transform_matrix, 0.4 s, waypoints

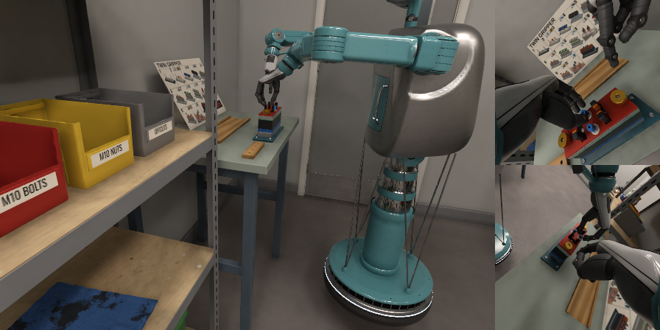R 553 -186 1014, -1 -12 -99, 16 98 -12, 0, tips 32 78 95, 29 110 122, 6 40 64. L 552 -14 980, 2 -1 -100, -99 16 -3, 13, tips 15 -33 125, 24 -61 125, 7 -61 126. Base. Camera 473 1230 1210, 11 -92 -37, -99 -13 3
right matrix: -0.987 0.161 -0.010 0.553 0.161 0.980 -0.116 -0.186 -0.009 -0.116 -0.993 1.014; gripper: 0.000; thumb: 0.032 0.078 0.095; index: 0.029 0.110 0.122; middle: 0.006 0.040 0.064
left matrix: -0.156 -0.987 0.024 0.552 -0.988 0.156 -0.009 -0.014 0.005 -0.025 -1.000 0.980; gripper: 0.013; thumb: 0.015 -0.033 0.125; index: 0.024 -0.061 0.125; middle: 0.007 -0.061 0.126
base: 0.000 0.000 0.000

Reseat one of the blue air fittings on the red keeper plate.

right matrix: -0.987 0.161 -0.010 0.553 0.161 0.980 -0.116 -0.186 -0.009 -0.116 -0.993 1.013; index: 0.029 0.110 0.121; middle: 0.006 0.039 0.065
left matrix: -0.156 -0.987 0.025 0.553 -0.988 0.156 -0.008 -0.015 0.004 -0.026 -1.000 0.976; gripper: 0.009; thumb: 0.015 -0.036 0.124; index: 0.024 -0.060 0.126; middle: 0.007 -0.059 0.125
